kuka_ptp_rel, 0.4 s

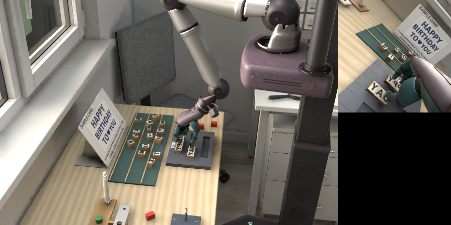R joints 6 88 3 122 -13 -65 -16, 338 47 62, 0 0 -100, 95 32 0, 18, tips 15 24 124, 16 70 125, 6 43 74, -10 40 66, -22 40 59. Torso joints 910. Base. Camera 11 1352 986, 25 -82 -51, -96 -29 0

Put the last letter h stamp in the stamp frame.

PTP_REL {A1 -2.46, A2 -2.95, A3 -1.70, A4 -4.60, A5 -12.39, A6 8.19, A7 -0.54}
